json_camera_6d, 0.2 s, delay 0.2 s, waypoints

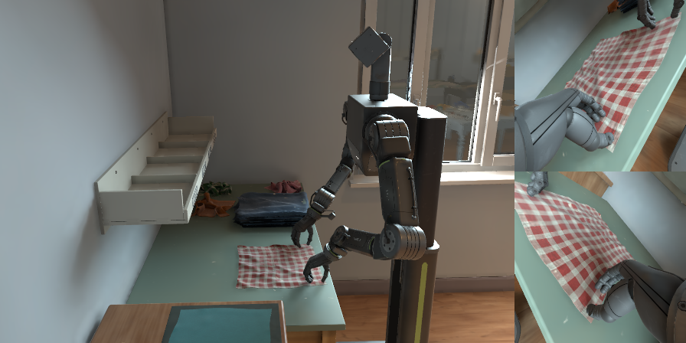R 188 294 1845, 2 95 31, -93 13 -35, 28, tips 13 19 104, 18 59 105, 4 60 105, -10 60 102, -23 62 92. L 211 375 1594, 3 95 31, 94 8 -33, 28, tips 13 -19 104, 18 -60 105, 3 -59 105, -10 -60 103, -23 -62 92. Base. Camera 867, -2 -95 -31
{"right": {"position": [0.188, 0.294, 1.845], "rotation": [0.376, 0.277, -0.884, -0.926, 0.133, -0.352], "gripper": 0.028, "thumb": [0.013, 0.019, 0.104], "index": [0.018, 0.059, 0.105], "middle": [0.004, 0.060, 0.105], "ring": [-0.010, 0.060, 0.102], "little": [-0.023, 0.062, 0.092]}, "left": {"position": [0.211, 0.375, 1.594], "rotation": [0.342, -0.302, 0.890, 0.939, 0.083, -0.333], "gripper": 0.028, "thumb": [0.013, -0.019, 0.104], "index": [0.018, -0.060, 0.105], "middle": [0.003, -0.059, 0.105], "ring": [-0.010, -0.060, 0.103], "little": [-0.023, -0.062, 0.092]}, "base": [0.000, 0.000, 0.000]}

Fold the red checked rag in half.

{"right": {"position": [0.189, 0.298, 1.846], "rotation": [0.377, 0.277, -0.884, -0.926, 0.133, -0.353], "gripper": 0.028, "thumb": [0.013, 0.019, 0.104], "index": [0.018, 0.060, 0.105], "middle": [0.003, 0.060, 0.106], "ring": [-0.010, 0.060, 0.102], "little": [-0.023, 0.062, 0.092]}, "left": {"position": [0.211, 0.379, 1.595], "rotation": [0.341, -0.302, 0.890, 0.940, 0.084, -0.332], "gripper": 0.028, "thumb": [0.013, -0.019, 0.104], "index": [0.017, -0.059, 0.105], "middle": [0.003, -0.059, 0.105], "ring": [-0.010, -0.060, 0.103], "little": [-0.023, -0.062, 0.092]}, "base": [0.000, 0.000, 0.000]}
